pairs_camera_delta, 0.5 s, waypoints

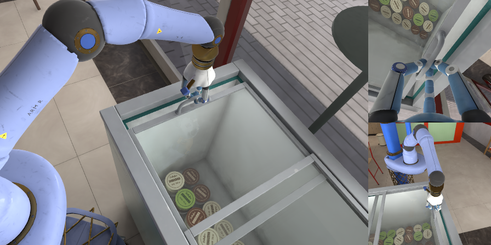R 33 -83 840, -11 55 83, -51 -75 43, 1, tips 0 -14 146, 5 2 146, -5 2 145. Camera 1548, 11 -55 -83

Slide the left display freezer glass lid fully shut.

position x=-13 y=-21 z=+9 rotation rx=+0.1 ry=+0.0 rz=-0.1 grip=+23 thumb thumb_x=+0 thumb_y=+23 thumb_z=-14 index index_x=-28 index_y=-16 index_z=-25 middle middle_x=+27 middle_y=-15 middle_z=-24
